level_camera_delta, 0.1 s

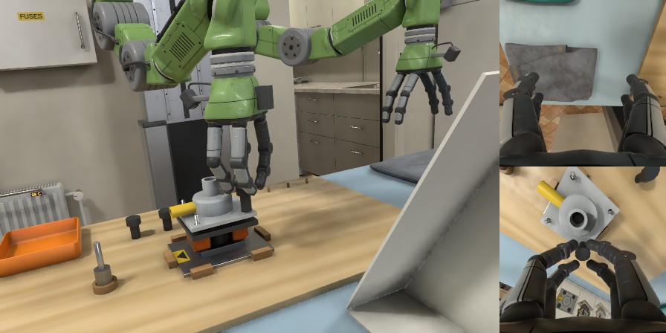R -22 155 516, 0 100 0, 45 0 89, 10, tips 19 -14 146, 18 13 147, -18 13 147, -18 -13 147. L 366 127 836, 0 100 0, -91 0 -41, 126, tips 18 74 147, 18 -74 147, -18 -74 147, -18 74 147. Base. Camera 280, -2 25 97, 100 9 0

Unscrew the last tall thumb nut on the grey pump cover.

R500500500500558500501t500501500i500500500m500500500r500500501 L500500500500500500500
